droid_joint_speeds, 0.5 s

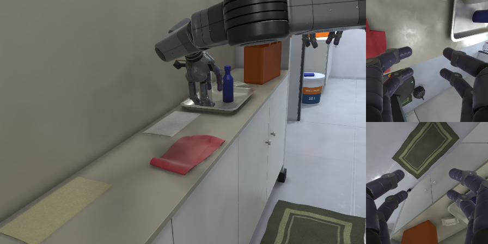R joints 95 30 -83 97 96 -99 -23, 644 -39 1124, 0 0 -100, 0 100 0, 79, tips 22 -49 176, 22 49 176, -22 49 176, -22 -49 176. L joints 63 94 -76 91 -60 59 -63, 591 472 996, 34 -40 -85, 55 -65 52, 54, tips 22 37 176, 22 -36 176, -22 -36 176, -22 36 176. Torso joints 676. Camera -434 884 1320, 89 -26 -36, -31 -95 -7

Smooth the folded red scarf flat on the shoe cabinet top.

[0.00, 0.00, 0.00, 0.00, 0.00, 0.00, 0.00, 0.47, 0.000, 0.000, 0.000, 0.000, 0.000, 0.000, 0.000, 0.000, 0.000, 0.000, 0.000, 0.000, -0.03, 0.06, 0.06, 0.14, -0.33, -0.07, 0.68, 0.16, 0.000, 0.060, -0.001, 0.000, -0.057, 0.001, 0.000, -0.057, 0.001, 0.000, 0.059, 0.001, 0.000]
